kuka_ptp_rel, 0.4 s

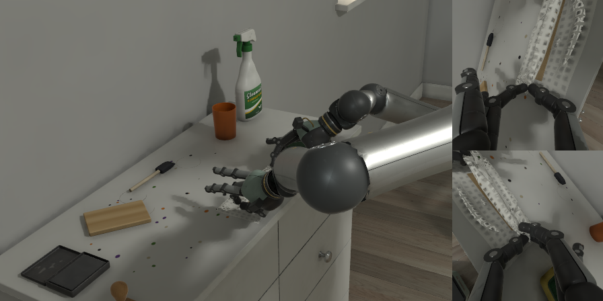R joints 24 15 -30 109 -44 -62 111, 614 12 30, 67 39 -63, 73 -53 44, 0, tips 0 -7 145, 23 -5 144, 0 10 148, -23 87 141. L joints 92 63 -119 120 -15 -32 130, 606 211 29, 72 -28 -64, -70 -24 -67, 0, tips 0 10 143, 23 -89 140, 0 -7 144, -23 -78 145. Torso joints 720. Camera -35 1238 776, 49 -75 -45, -85 -52 -5

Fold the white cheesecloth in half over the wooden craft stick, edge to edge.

R: PTP_REL {A1 0.70, A2 -0.54, A3 1.65, A4 -0.90, A5 -2.30, A6 0.35, A7 0.60}
R: GRIP(45.5)
R: SET_thumb({thumb_x 0.0, thumb_y -31.4, thumb_z 2.4})
R: SET_index({index_x 0.0, index_y 34.2, index_z 2.1})
R: SET_middle({middle_x 0.0, middle_y 29.9, middle_z 2.0})
R: SET_ring({ring_x 0.0, ring_y 10.8, ring_z -8.6})
L: PTP_REL {A1 0.73, A2 -0.16, A3 0.74, A4 -0.88, A5 -1.48, A6 1.13, A7 0.84}
L: GRIP(45.3)
L: SET_thumb({thumb_x 0.0, thumb_y 26.1, thumb_z 3.5})
L: SET_index({index_x 0.0, index_y -9.9, index_z -7.7})
L: SET_middle({middle_x 0.0, middle_y -27.2, middle_z 4.1})
L: SET_ring({ring_x 0.0, ring_y -22.0, ring_z -13.4})
